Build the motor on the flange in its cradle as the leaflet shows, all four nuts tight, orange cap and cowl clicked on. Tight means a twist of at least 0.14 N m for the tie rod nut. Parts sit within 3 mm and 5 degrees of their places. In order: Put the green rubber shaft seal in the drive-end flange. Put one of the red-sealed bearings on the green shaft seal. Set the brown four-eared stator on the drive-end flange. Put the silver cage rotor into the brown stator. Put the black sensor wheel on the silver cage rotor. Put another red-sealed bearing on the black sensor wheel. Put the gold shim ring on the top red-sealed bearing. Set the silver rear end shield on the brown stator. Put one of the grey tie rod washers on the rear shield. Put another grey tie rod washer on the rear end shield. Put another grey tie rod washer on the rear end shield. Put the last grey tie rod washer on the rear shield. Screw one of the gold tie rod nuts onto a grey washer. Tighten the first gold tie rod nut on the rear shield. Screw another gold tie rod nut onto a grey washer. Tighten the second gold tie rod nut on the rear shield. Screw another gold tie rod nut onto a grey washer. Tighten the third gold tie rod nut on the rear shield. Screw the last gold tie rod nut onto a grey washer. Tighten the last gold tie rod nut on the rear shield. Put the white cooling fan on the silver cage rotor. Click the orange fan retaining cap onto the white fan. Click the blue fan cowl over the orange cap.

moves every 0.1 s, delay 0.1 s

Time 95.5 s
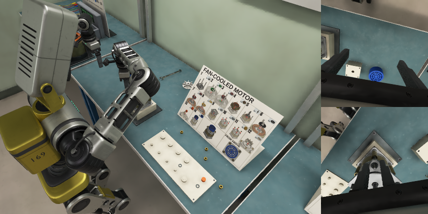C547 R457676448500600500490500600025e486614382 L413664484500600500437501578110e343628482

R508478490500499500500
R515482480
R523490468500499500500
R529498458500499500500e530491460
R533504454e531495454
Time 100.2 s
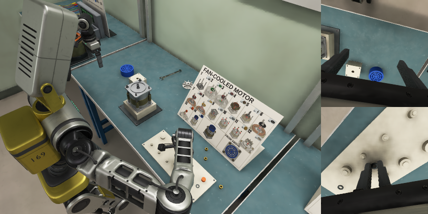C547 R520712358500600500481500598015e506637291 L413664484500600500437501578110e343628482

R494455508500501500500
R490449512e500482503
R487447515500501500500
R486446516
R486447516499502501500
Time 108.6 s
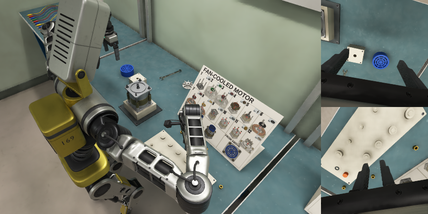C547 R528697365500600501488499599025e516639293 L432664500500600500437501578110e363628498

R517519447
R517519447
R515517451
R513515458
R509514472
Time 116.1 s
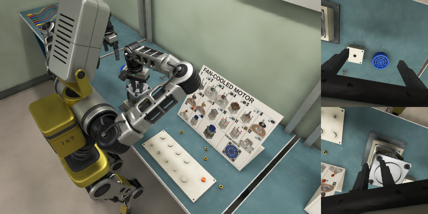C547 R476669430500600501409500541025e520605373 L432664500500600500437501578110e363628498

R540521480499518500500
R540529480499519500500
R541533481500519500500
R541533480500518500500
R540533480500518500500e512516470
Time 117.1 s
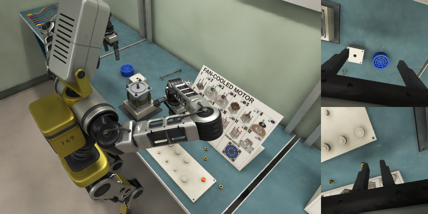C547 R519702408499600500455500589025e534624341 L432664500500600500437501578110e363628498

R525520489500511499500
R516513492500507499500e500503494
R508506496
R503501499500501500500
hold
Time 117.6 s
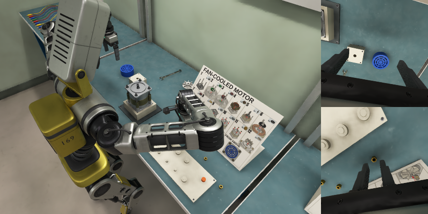C547 R527708404500600500466500594025e534626338 L432664500500600500437501578110e363628498

hold
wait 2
R499506500500501500500
R498512499
R498516499500501500500
R499516500500501500500
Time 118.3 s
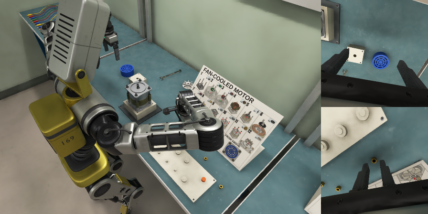C547 R526711404500600500467500594025e535628339 L432664500500600500437501578110e363628498

R500513500
R500508500
R500504500
hold
hold
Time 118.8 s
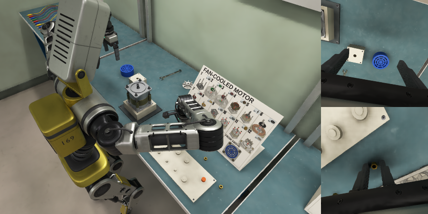C547 R526716404500600500468500595025e535630340 L432664500500600500437501578110e363628498

R500500500500500500484
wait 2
R500500500500500500495
hold
R499500500500500500495
hold
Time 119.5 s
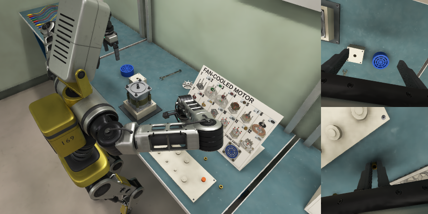C547 R526716404500600500468500595012e535630340 L432664500500600500437501578110e363628498

R500499500
hold
hold
hold
R499491500
R496480502500498500500
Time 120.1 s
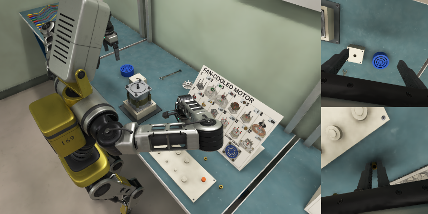C547 R526716404500600500468500595012e535630339 L432664500500600500437501578110e363628498

R487471509500492500500
R477466515500485500500
R468465520500480500500e496480520
R462465523500477500500e494478528
R460466525500476500500
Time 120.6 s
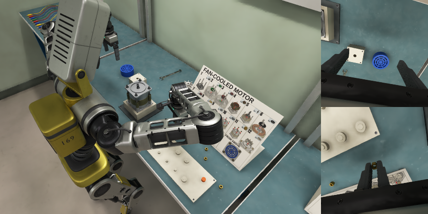C547 R515699411500600500446500584012e533620347 L432664500500600500437500578110e363628498

R460466525500476500500
R461466525500476501500
R461466525500476501500
R461466524500476500500e483482533
R461467524500476500500e480482534
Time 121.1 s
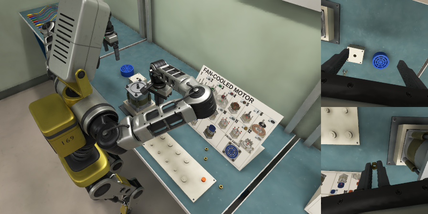C547 R494680425500600500415500552012e527611364 L432664500500600500437500578110e363628498

R459469526500475500500
R458472526500475500500
R459476526500475500500
R460481525500475500500
R461494524500476501500e475500534
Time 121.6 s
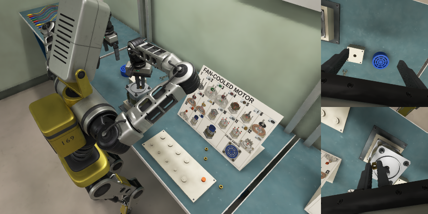C547 R472665439501600500400501508012e514606384 L432664500500600500437500578110e363628498

R464505523500478501500e476504531
R473509518501483500500
R482507512501489500500
R491504506501494500500
hold
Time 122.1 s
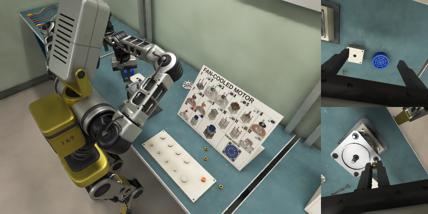C547 R457667448500600500403500477012e505608395 L432664500500600500437500578110e363628498

hold
hold
R501507500
R502514499
R501515499
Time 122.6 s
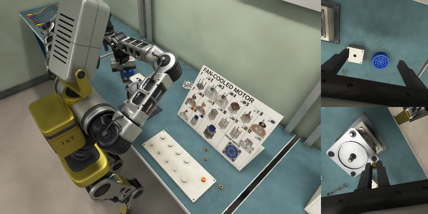C547 R457670448500600500403500476012e506610395 L432664500500600500437501578110e363628498

R501512500
R500510500
R500508500
hold
hold
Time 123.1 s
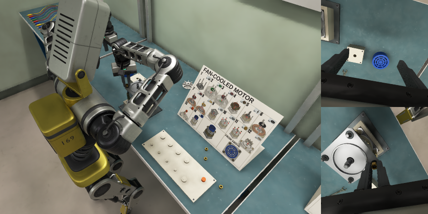C547 R457675448500600501403500476012e507612396 L432664500500600500437501578110e363628498

hold
R501501499499519500500
R500501499499539500500e495489498
R500501499500550500500
R500500500500554500500
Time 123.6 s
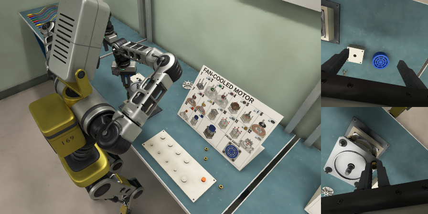C547 R457675448500600500402500522012e505608395 L432664500500600500437501578110e363628498

R500500500500556500500e491484496
R500500500500557500500
R500500500500557500500
R500500500500557500500e487483496
R500500500500556500500
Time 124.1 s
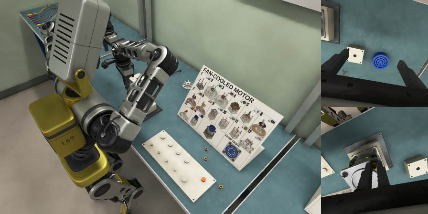C547 R457675448500600500470500595012e500600393 L432664500500600500437501578110e363628498

R500500500500556500500
R501500500500557500500e484483496
R501500501500557500500
R501500501500556500500e480483496
R501500501500556500500
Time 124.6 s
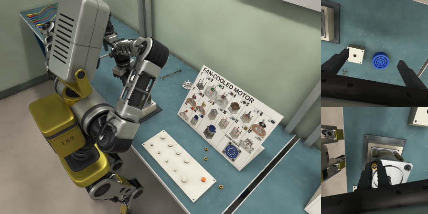C547 R457675448500600500567500574012e491591391 L432664500500600500437500578110e363628498

R501500501500556500500
R501500500500556500500
R501500500500557499500e482490497
R501500500500557499500e491495499
R502500500500556500500e496498499
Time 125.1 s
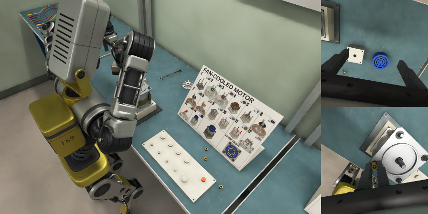C547 R457675448500600500598500478012e482586390 L432664500500600500437501578110e363628498

R502500500500556500500e498499499
R502500500500557499500e499500500
R502500500500557499500e501500500
R502499500500556500500e501500500
R501499500500556500500e501500500
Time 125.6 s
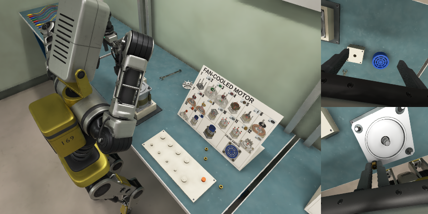C547 R457675448500600500530500405012e482586390 L432664500500600500437501578110e363628498

R501499499500557500500e498499499
R501499499500553500500e496498499
R501499499500533500500
R501499499500512500500
hold
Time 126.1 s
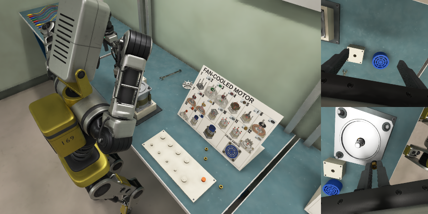C547 R457675448500600501460501408012e481585389 L432664500500600500437501578110e363628498

hold
R500500500500500500500
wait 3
R500500500500500500514
R500500500500500500509
hold
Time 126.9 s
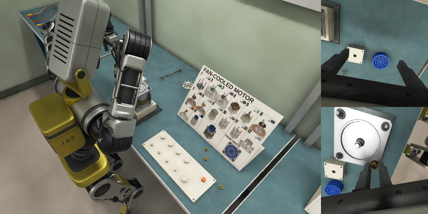C547 R457675448500600501459501409021e481585389 L432664500500600500437501578110e363628498

hold
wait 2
R500499499499498500500
R500499499499481500500
R500499500500459500500
R501500501500446500500
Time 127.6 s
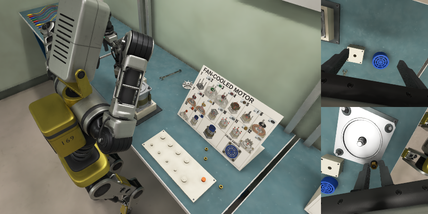C547 R457675448500600500488500401021e485587390 L432664500500600500437501578110e363628498

R501500500500444499500
R500500500500444500500
R500500500500443500500
R500500500500443500500
R500501500500444500500
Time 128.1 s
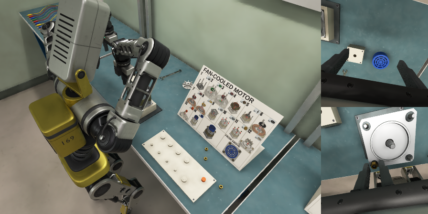C547 R457675448500600500580500440021e496596392 L432664500500600500437501578110e363628498

R500501500500444500500
R500500500500444500500e512514503
R500500500500444500500
R500500500500444500500
R500500500500443500500
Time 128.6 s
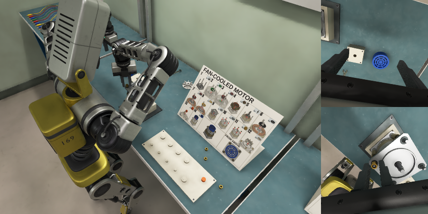C547 R457675448500600500592500539021e503604394 L432664500500600500437501578110e363628498

R500500500500443500500
R500500500500444500500
R500500500500444500500e506512502
R500500500500443500500
R500500500500443500500
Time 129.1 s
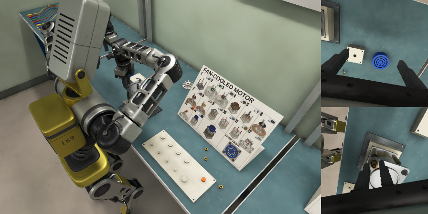C547 R457675448500600500512500599021e507612396 L432664500500600500437501578110e363628498

R500501499500444500500
R500500500500444500500
R500500500500443500500
R500500500500443500500e502508502
R500500500500444500500
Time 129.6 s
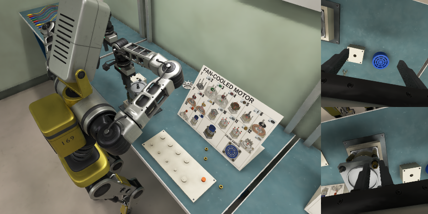C547 R457675448500600500420500560021e509619398 L432664500500600500437501578110e363628498

R500500500500445499500
R500501500500453499500
R500500500500464500500
R500500500500479500500
hold
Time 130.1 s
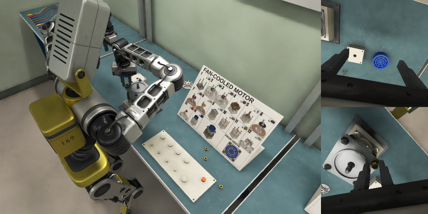C547 R457675448500600500401500490021e510623398 L432664500500600500437501578110e363628498

hold
R499500500500500500487
hold
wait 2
R501500500500501500495
R501500500500510500500
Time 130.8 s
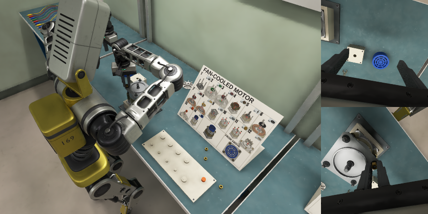C547 R457675448500600500401500488012e510623399 L432664500500600500437501578110e363628498

R501500500500522500500
R501500500500536500500
R501500500500548500500
R501500500500555500500
R501500500500557500500e497486497
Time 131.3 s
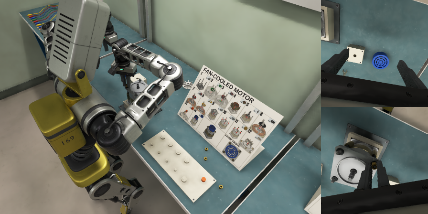C547 R457675448500600500411500546012e509620398 L432664500500600500437501578110e363628498

R501500500500557500500
R501500500500557500500
R501500500500557500500
R501500500500557500500
R501500499500557500500e494484496
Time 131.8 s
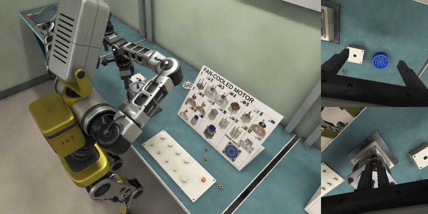C547 R457675448500600500496500600012e507614397 L432664500500600500437501578110e363628498

R501500499500558500500
R501500499499557500500
R501500499499557500500
R501500499499557500500
R501500499500557499500e489481495
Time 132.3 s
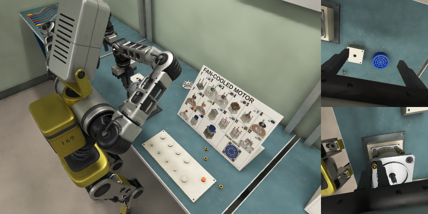C547 R457675448499600500585500553012e504606395 L432664500500600500437501578110e363628498

R501500499500557499500
R501500498499557500500
R501500498499557500500
R500500498499557500500e483481496
R500500499499557500500
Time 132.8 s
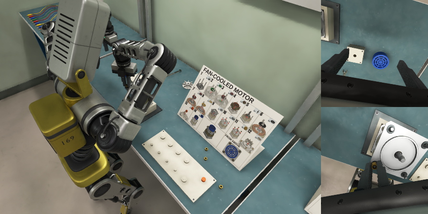C547 R457675448500600500588501453012e497597392 L432664500500600500437501578110e363628498

R500500499499557500500
R500500499499557500500
R500500499500556499500
R500500499500556499500
R500500499499555500500
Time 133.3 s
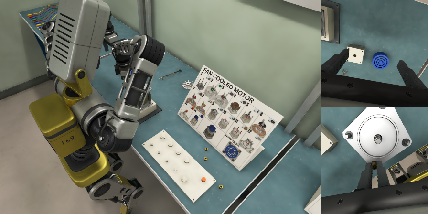C547 R457675448500600501503501400012e486588390 L432664500500600500437501578110e363628498

R500500499499538500500
R500500500500515500500
hold
R500500500500500500500
R500500500500500500514
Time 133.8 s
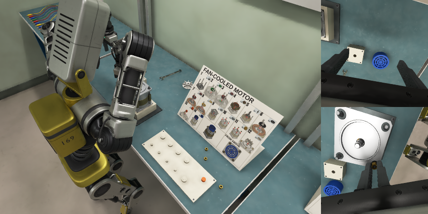C547 R457675448500600500460500408012e482586390 L432664500500600500437501578110e363628498

R500500500500500500509
hold
hold
R500500500500498500500
R500500500500481500500
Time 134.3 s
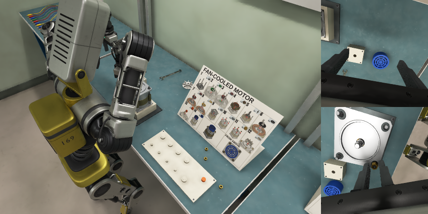C547 R457675448500600500460500408021e482586390 L432664500500600500437501578110e363628498

R500500500500459500500
R500500500500447500500
R500500500500444500500
R500500500500444500500
R500500500500444500500
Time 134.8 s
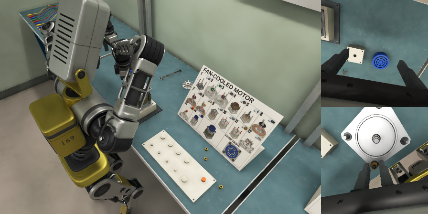C547 R457675448500600500539500408021e493593392 L432664500500600500437501578110e363628498

R500500500500443500500
R500500500500443500500e513514504
R500500500500444500500
R500500500500444500500
R500501500500444500500
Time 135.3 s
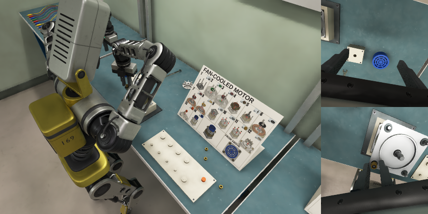C547 R457675448500600500599500488021e501602394 L432664500500600500437501578110e363628498

R500500500500444500500
R500500500500443500500
R500500500500443500500
R500500500500444500500e506513503
R500500500500444500500
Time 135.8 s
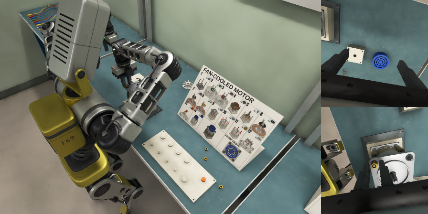C547 R457675448500600500560500580021e506610396 L432664500500600500437501578110e363628498

R500501500500443500500
R500501500500443500500
R500500500500444500500
R500500500500444500500e503510502
R499500500500443500500
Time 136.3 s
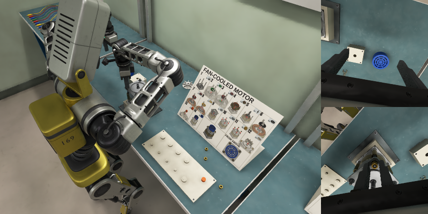C547 R457675448500600500461500592021e508617397 L432664500500600500437501578110e363628498

R500500500500443500500
R500500500500444500500
R500500500500445500500
R500500499500453500500
R500500500500464500500
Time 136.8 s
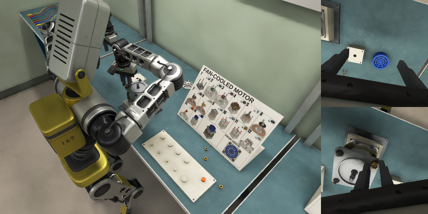C547 R457675448500600500401500514021e510623398 L432664500500600500437501578110e363628498

R500500500500479500500
hold
hold
R500500500500500499487
hold
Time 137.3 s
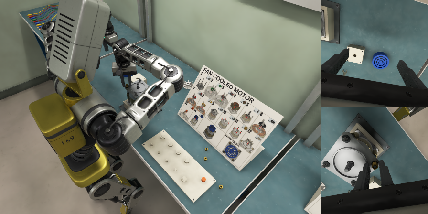C547 R457675448500600500401500489021e510624399 L432664500500600500437501578110e363628498

hold
hold
R500500500500501500500
R500500500500510500495
R500500500500522500500e499494499
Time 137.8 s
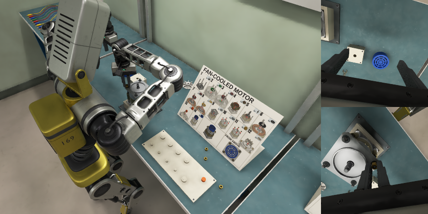C547 R457675448500600500400500494012e510624399 L432664500500600500437501578110e363628498

R501500500500536500500
R501500500500548500500
R501500500500555500500
R501500500500557500500e498488497
R501500500500557500500
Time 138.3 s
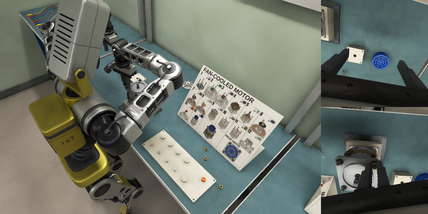C547 R457675448500600500431500572012e509619398 L432664500500600500437501578110e363628498

R501500500500556500500
R501500500500556500500
R501500500500557500500e495485496
R502500499500557500500
R502500499500557500500
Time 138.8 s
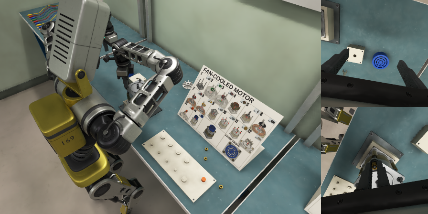C547 R457675448500600500528500596012e507612396 L432664500500600500437501578110e363628498

R502500499499557500500
R501500499499556499500
R501500499499556499500e490482497
R501500499500557499500
R501500498500557500500
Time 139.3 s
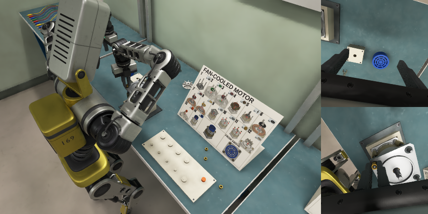C547 R457675448500600501597500524012e503604394 L432664500500600500437501578110e363628498

R501500498499557500500
R501500498499556500500
R500500498499556500500e484482496
R500500498499557500500
R500500499499557500500
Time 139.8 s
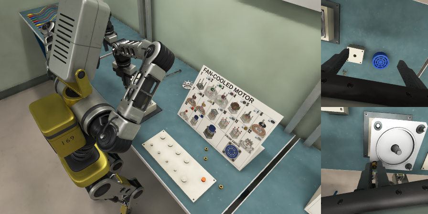C547 R457675448500600501569501428012e496595392 L432664500500600500437501578110e363628498

R500500499499556500500
R500500499499556500500
R500500499499556499500
R500500499500555499500
R500500499500538500500
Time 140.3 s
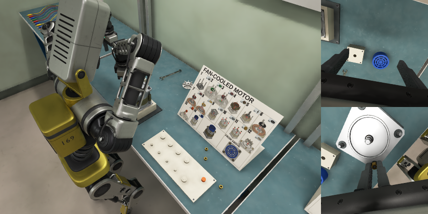C547 R457675448500600500473500404012e485587390 L432664500500600500437501578110e363628498

R500500500500516500500
hold
hold
R500500500500499500514
R500500500500499500509
hold
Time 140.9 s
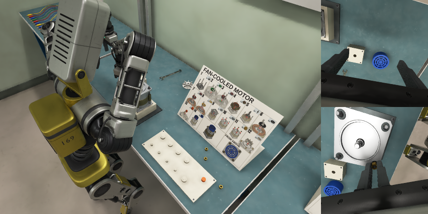C547 R457675448500600500460500408012e483587390 L432664500500600500437501578110e363628498

hold
hold
hold
R500500500500499500500
R500500500500482500500
R500500500500459500500
